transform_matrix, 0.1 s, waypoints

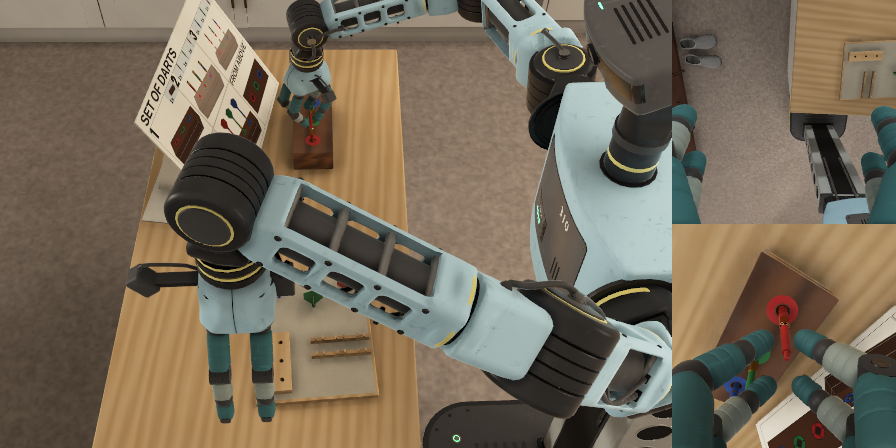R 459 -499 113, 4 -8 -100, 86 51 0, 12, tips 19 -14 131, 19 14 131, -19 13 131, -19 -13 131. L 502 267 526, 0 0 -100, 0 -100 0, 112, tips 19 66 131, 19 -66 131, -19 -66 131, -19 66 131. Base. Camera 423 666 1194, -1 -63 -78, -100 3 -1
right matrix: -0.507 0.861 0.043 0.459 0.857 0.509 -0.076 -0.499 -0.087 -0.001 -0.996 0.113; gripper: 0.012; thumb: 0.019 -0.014 0.131; index: 0.019 0.014 0.131; middle: -0.019 0.013 0.131; ring: -0.019 -0.013 0.131
left matrix: 1.000 0.000 -0.001 0.502 0.000 -1.000 0.000 0.267 -0.001 0.000 -1.000 0.526; gripper: 0.112; thumb: 0.019 0.066 0.131; index: 0.019 -0.066 0.131; middle: -0.019 -0.066 0.131; ring: -0.019 0.066 0.131
base: 0.000 0.000 0.000

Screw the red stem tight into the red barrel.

right matrix: -0.959 0.271 0.084 0.468 0.270 0.963 -0.023 -0.488 -0.087 0.001 -0.996 0.124; gripper: 0.013; index: 0.019 0.015 0.131
left matrix: 1.000 0.000 0.000 0.502 0.000 -1.000 0.000 0.268 0.000 0.000 -1.000 0.526
base: 0.000 0.000 0.001
